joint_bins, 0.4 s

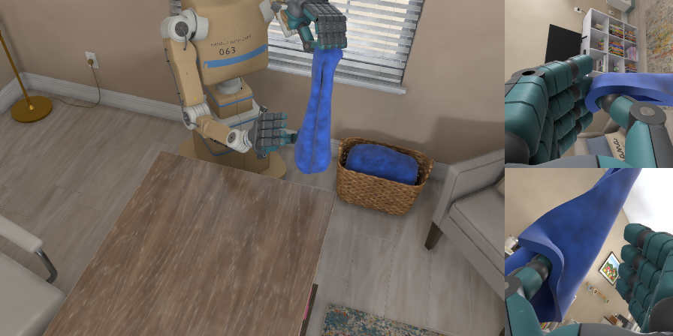R joints 35 7 85 142 -21 -80, 758 -111 1069, 71 39 59, -4 -81 58, 87, tips 0 -58 180, 43 54 183, 14 54 183, -14 54 183, -43 54 183. L joints 112 2 49 -12 -86 48, 787 -31 1399, 95 7 -30, -26 -36 -90, 0, tips 0 16 180, 43 -5 183, 14 -5 183, -14 -5 183, -43 -5 183. Torso joints 366. Camera 1728 -751 2145, -61 31 -73, 45 89 0

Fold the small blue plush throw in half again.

128 128 128 128 128 128 141 128 128 128 128 128 128 128 128 128 128 128 128 128 128 128 128 128 128 128 128 128 1 128 128 128 128 128 128 128 128 128 128 128 128 128 128 128 128
